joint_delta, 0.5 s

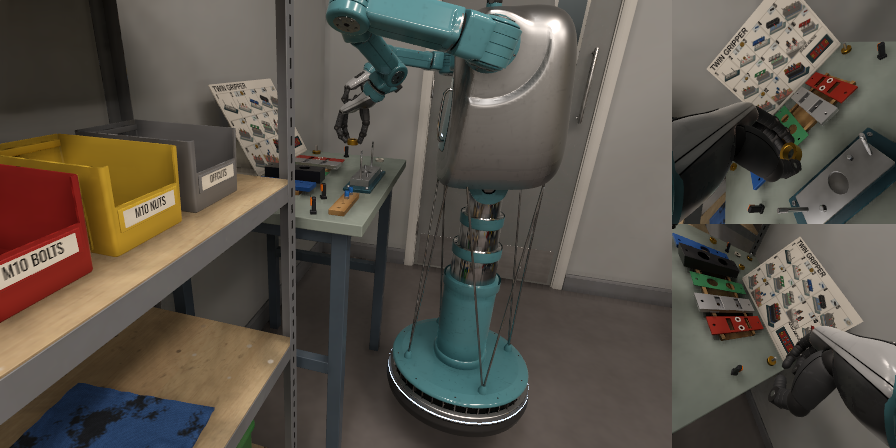R joints 63 72 -56 113 76 -60 9, 485 -309 1021, 1 -1 -100, 87 50 0, 6, tips 18 32 106, 18 62 108, 6 43 75. L joints 111 20 -119 131 48 -75 117, 395 51 981, 0 -1 -100, -100 9 0, 24, tips 15 -26 124, 25 -64 125, 6 -66 125. Torso joints 341. Base. Camera 86 1253 1210, 26 -89 -37, -96 -29 3

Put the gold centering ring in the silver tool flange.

R494499497499495506501501t500500500i500500500m500500500 L392429460502398430595485t501490497i499507498m500504499 T505 B500500500
